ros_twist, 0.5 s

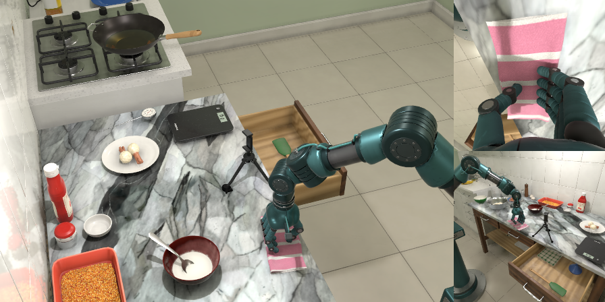R 507 -401 820, 1 0 -100, 98 -19 1, 26, tips 0 -23 144, 35 21 146, 12 21 147, -12 21 147, -35 22 147. Camera 942 623 2106, -20 -73 -65, -96 29 -3

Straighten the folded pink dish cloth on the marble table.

twist: {linear: {x: -0.055, y: 0.000, z: 0.000}, angular: {x: 0.00, y: 0.00, z: 0.36}}
gripper: {position: 0.028}
thumb: {thumb_x: 0.000, thumb_y: 0.000, thumb_z: 0.000}
index: {index_x: 0.000, index_y: 0.000, index_z: 0.000}
middle: {middle_x: 0.000, middle_y: 0.000, middle_z: 0.000}
ring: {ring_x: 0.000, ring_y: 0.000, ring_z: 0.000}
little: {little_x: 0.000, little_y: 0.000, little_z: 0.000}
